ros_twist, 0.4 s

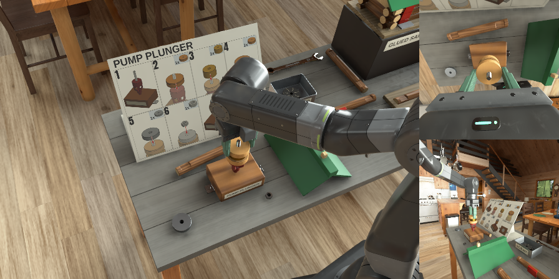R 477 108 161, 0 0 -100, -16 -99 0, 56. Base. Camera 42 487 952, 50 -33 -80, -55 -83 1

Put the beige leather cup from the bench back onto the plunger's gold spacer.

twist: {linear: {x: 0.000, y: 0.000, z: -0.009}, angular: {x: 0.00, y: 0.01, z: 0.00}}
gripper: {position: 0.071}
cmd_vel: {linear: {x: 0.000, y: 0.000}, angular: {z: 0.000}}
